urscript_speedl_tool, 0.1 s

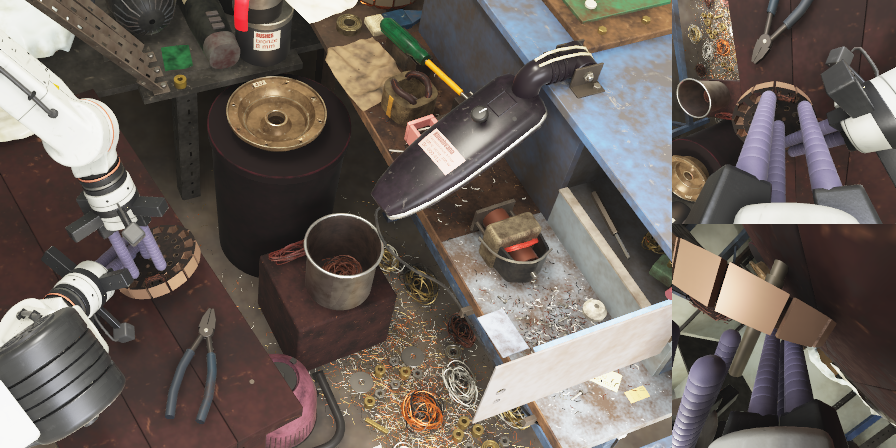R -216 1253 910, 39 31 87, 0 94 -34, 8. L -180 1211 856, 32 93 -20, -74 12 -66, 32. Camera 1723, 7 79 62, 100 -9 0

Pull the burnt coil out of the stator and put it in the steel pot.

speedl(in_tool([0.000, 0.000, 0.000, 0.00, 0.00, 0.00]), a=5) # right
rq_move(255) # right
speedl(in_tool([-0.006, 0.015, 0.053, 0.14, -0.03, 0.26]), a=5) # left
rq_move(184) # left
